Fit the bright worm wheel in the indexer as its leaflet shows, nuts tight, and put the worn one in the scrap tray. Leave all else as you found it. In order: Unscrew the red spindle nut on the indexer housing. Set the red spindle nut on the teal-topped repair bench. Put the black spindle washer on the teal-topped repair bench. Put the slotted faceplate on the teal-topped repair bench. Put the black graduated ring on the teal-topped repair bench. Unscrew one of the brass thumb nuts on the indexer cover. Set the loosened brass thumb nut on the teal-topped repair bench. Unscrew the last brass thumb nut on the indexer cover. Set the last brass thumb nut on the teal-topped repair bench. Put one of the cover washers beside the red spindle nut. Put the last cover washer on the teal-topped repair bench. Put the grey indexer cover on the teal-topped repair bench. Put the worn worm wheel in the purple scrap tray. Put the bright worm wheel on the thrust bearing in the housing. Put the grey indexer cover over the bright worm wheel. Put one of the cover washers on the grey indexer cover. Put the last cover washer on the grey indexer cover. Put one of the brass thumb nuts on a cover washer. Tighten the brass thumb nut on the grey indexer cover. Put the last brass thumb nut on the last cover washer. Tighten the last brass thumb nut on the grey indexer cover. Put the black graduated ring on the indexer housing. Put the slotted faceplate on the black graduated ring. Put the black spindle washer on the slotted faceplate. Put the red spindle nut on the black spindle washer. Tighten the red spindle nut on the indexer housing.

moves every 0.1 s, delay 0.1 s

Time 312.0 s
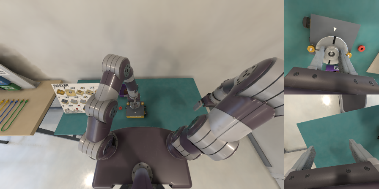C557 R598642314500600500400500500094e563535279 L483684346500600500400500496040e475562323 E500557

L500507498
L499506499
L499504499
L499503499
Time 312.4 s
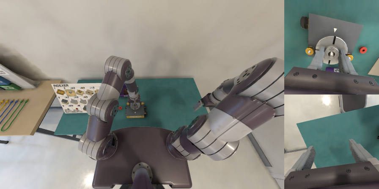C557 R598642314500600500400500500094e563535279 L483689346500600500400500496040e476565325 E500557

L499503498
hold
hold
hold
L499500499500500500514
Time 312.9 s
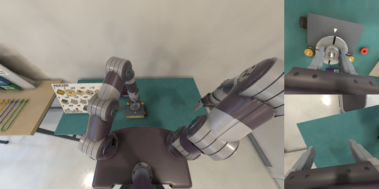C557 R598642314500600500400500500094e563535279 L483690346500600500400500496040e477566326 E500557

L499500499500500500512
hold
hold
L499499499
